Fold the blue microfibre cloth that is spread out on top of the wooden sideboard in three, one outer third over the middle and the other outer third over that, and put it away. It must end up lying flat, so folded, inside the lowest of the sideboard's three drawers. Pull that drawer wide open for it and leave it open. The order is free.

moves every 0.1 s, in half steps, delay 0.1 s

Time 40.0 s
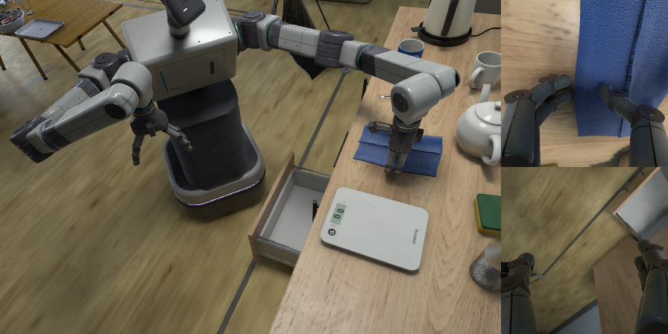C549 R415675422500600500593500536126t500425646i512574647m488574647e330656427 L572689411504600509540490591035t500527645i512475646m488475647e541650494

L498516503
hold
hold
L499514506i500498502
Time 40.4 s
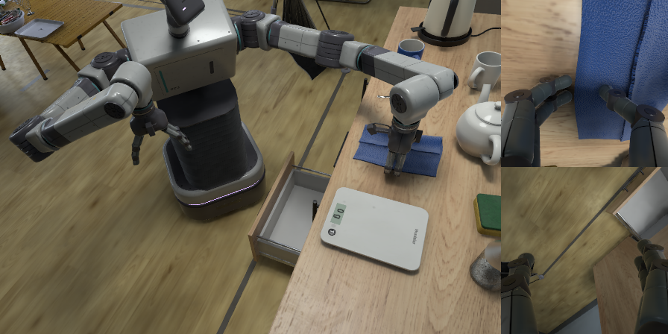C549 R415675422500600500593500536126t500425646i512574647m488574647e330656427 L572690411503600507539492592033t500527645i512476645m488477645e541651495

Lm500497502
Lt500497500i500500502m500500502
L500514509t500495500i500502501m500502501
L500514512i500503501m500503501
L504514514t500495500i500503501m500504501
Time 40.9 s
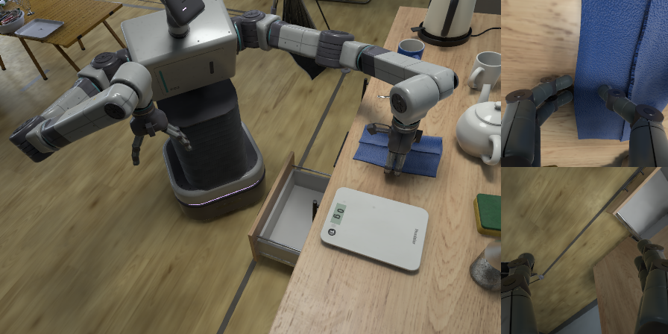C549 R415675422500600500593500536126t500425646i512574647m488574647e330656427 L572690410503600507539493592031t500525646i512477646m488477646e541651495

L505514516t500495500i500503501
L505514516t500495500i500503501m500504501
R501496503 L506514515t500495500i500504501m500504501
L506514515503500499500t500495500m500504500
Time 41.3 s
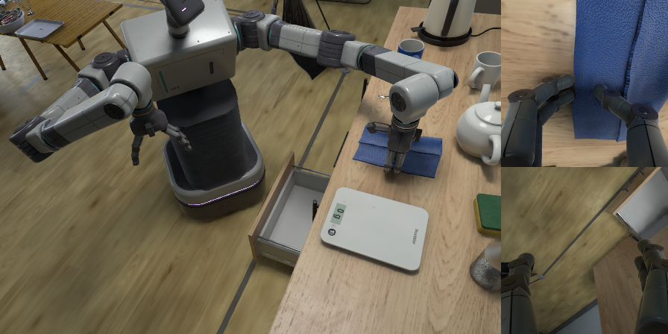C549 R414675422500600500593500536126t500425646i512574647m488574647e330656427 L572690412503600507540493591023t500519646i512479646m488480646e543652496

L506516515t500495500i500504500m500505500
L507516516t500495500i500505500m500505500
L507514516t500495500m500505500
L506514513t500495500m500504500
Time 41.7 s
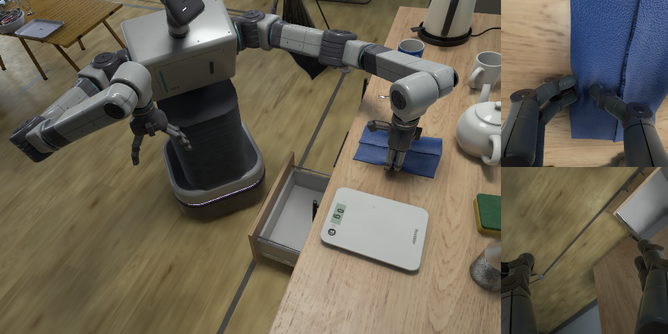C549 R414675422500600500593500536126t500425646i512574647m488574647e330656427 L573690413503600506540493591014t500513645i512481646m488484646e544652498

L505514512t500496501i500504501m500504501
Lt500496501m500504501
Lt500496500i500504500m500504500
R502498501 Lt500501500i500505500m500506500
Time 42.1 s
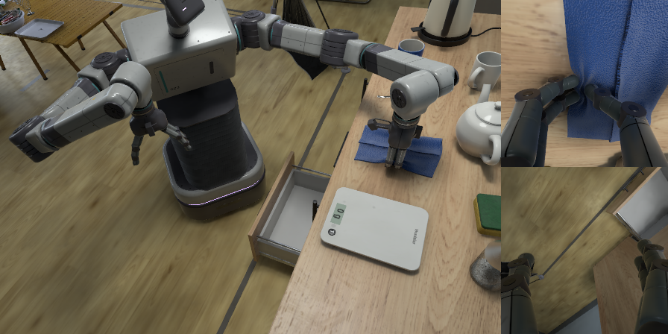C549 R414675422500600500593500536126t500425646i512574647m488574647e330656427 L573690414503600507540492591005t500508645i512485647m488487647e545653499

L503516506t500501500i500505500
Li500505500m500506500
L505514507i500505500m500506500
L505506512i500506500m500506500
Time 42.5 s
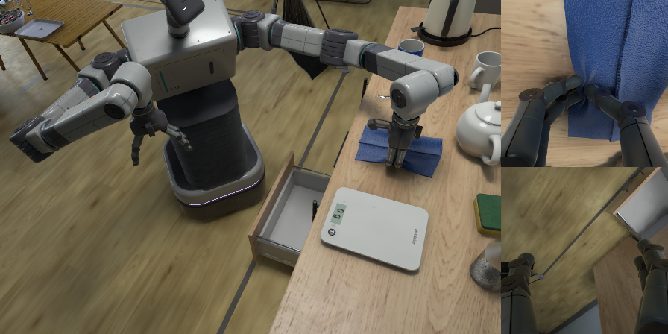C549 R414675422500600500593500536126t500425646i512574647m488574647e330656427 L573690414504600507540492591003t500509646i512488647m488489647e545653499

L507496516i500506500m500507500
L510476522i500507499m500508499
L510456527i500508499m500508499
L510446535i500508499
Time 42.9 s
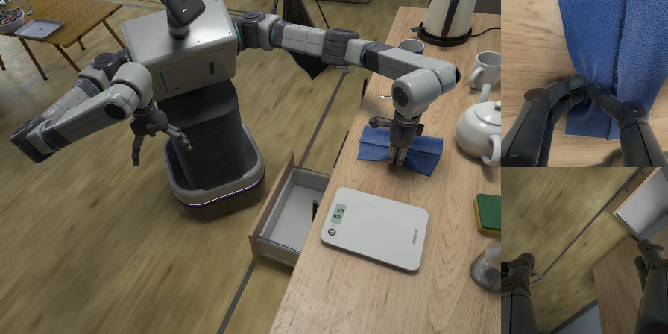C549 R415675421500600500593500536126t500425646i512574647m488574647e330656427 L575688416504600508540491591002t500511647i512492648m488493648e546652500

L512454544t500492497i500506498m500508497
R499500502 L520474550t500481491i500513493m500516492
L521494551502500501500t500471484i500520488m500523487
L516514541t500469482i500523487m500525486
